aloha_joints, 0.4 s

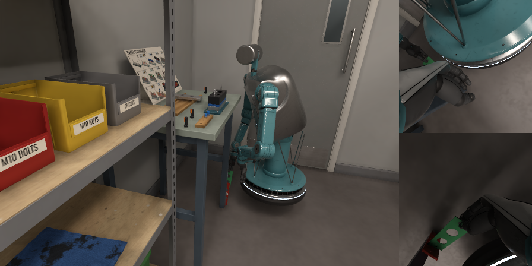R joints 19 23 -52 54 53 -15 114, 303 -162 168, 26 81 -52, -14 -50 -85, 0, tips 15 43 123, 24 47 125, 7 49 125. L joints 32 31 -78 98 13 -64 -35, 263 146 276, 17 49 -85, 29 80 52, 20, tips 15 -30 124, 24 -65 125, 6 -64 125. Torso joints 5. Base. Camera 587 1600 1210, -2 -93 -37, -100 1 3
[0.551, 0.536, -1.367, 1.713, 0.233, -1.123, -0.603, 0.21, 0.015, -0.030, 0.124, 0.024, -0.065, 0.125, 0.006, -0.064, 0.125, 0.338, 0.410, -0.909, 0.949, 0.918, -0.258, 1.996, 0.00, 0.015, 0.043, 0.123, 0.024, 0.047, 0.125, 0.007, 0.049, 0.125, 0.005, 0.000, 0.000, 0.000]

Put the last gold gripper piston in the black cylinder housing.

[0.550, 0.536, -1.367, 1.713, 0.233, -1.123, -0.603, 0.21, 0.015, -0.029, 0.125, 0.024, -0.065, 0.125, 0.006, -0.064, 0.126, 0.323, 0.399, -0.868, 0.966, 0.844, -0.289, 2.035, 0.00, 0.022, 0.070, 0.108, 0.019, 0.033, 0.118, 0.005, 0.034, 0.116, 0.005, 0.000, 0.000, 0.000]
